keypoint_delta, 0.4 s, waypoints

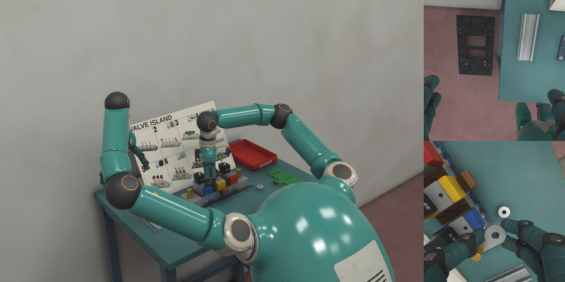R -35 887 1492, -1 100 0, 16 0 -99, 16, tips 0 -18 145, 12 16 146, -12 14 146. L -290 746 1317, 0 100 0, 79 0 61, 126, tips 0 75 145, 12 -74 147, -12 -74 147. Base. Camera 1007, -1 44 90, 100 3 0

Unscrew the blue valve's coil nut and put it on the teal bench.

R520534461521501478482501517t500514494i500489496m500489496 L500500500 B500500500
